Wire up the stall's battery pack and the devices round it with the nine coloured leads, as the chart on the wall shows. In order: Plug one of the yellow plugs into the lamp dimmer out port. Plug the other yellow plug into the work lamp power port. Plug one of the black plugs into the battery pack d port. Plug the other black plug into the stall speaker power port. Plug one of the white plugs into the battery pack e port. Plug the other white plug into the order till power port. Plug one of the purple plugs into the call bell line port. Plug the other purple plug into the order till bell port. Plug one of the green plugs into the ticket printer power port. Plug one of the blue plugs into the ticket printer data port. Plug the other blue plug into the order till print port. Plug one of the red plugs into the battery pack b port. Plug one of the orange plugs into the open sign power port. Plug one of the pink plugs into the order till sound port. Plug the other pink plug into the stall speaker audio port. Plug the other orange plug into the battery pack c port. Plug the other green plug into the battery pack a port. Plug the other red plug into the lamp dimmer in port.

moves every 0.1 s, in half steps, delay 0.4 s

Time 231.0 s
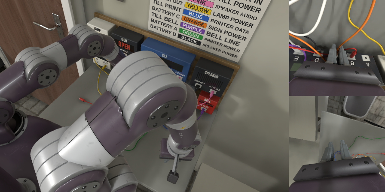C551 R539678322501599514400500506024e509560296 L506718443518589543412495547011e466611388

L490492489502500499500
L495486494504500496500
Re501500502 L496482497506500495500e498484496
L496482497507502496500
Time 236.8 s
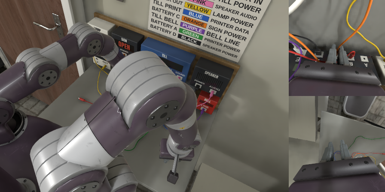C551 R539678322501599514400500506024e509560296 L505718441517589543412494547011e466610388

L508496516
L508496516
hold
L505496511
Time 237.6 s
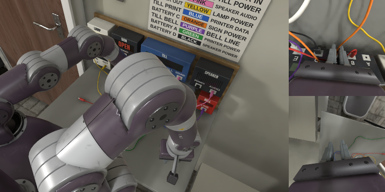C551 R538678321501599514400500506024e509560296 L506718443517589542412494547011e466613388

hold
hold
L496496497
hold
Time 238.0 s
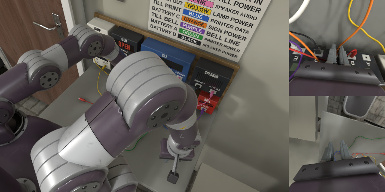C551 R539678322501599514400500506024e509560296 L506718443517589543412494548011e466611388

hold
hold
L496496497500500500514
L496496497500500500511
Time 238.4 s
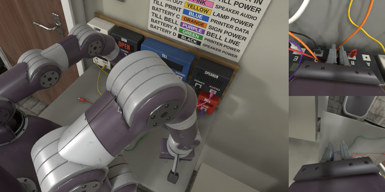C551 R539678322501599514400500506024e509560296 L506718443517589543412495547011e466611388

hold
hold
L496498497
L491484482
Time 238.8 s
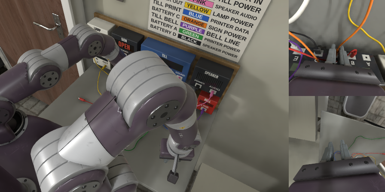C551 R539678322501599514400500506024e509560296 L506717443517589543412494548022e466611388

L482466464
L469460444499496498500
L453464425500492500500
L435468421500478500500
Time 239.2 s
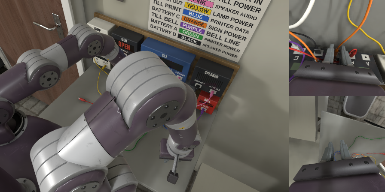C551 R539678322501599514400500506024e509560296 L505716442517589543412494547022e466609387

L423470427501458497500
L413474434501446497500
L408478437500442500500
L408480437501440502500
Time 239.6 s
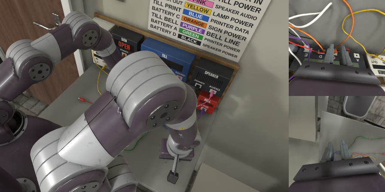C551 R539678322501599514400500506024e509560296 L497708428515588544409495540022e465595381

L412482437503438501500
L412490437503440501500
L412496437503440501500
L411500435503438501500
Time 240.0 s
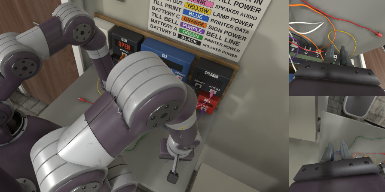C551 R539678322501599514400500506024e510560296 L478703414497588548400497499022e464586373

L410504433503438501500
L410508433503440501500
L414510431502440504500
L415514429502440504500
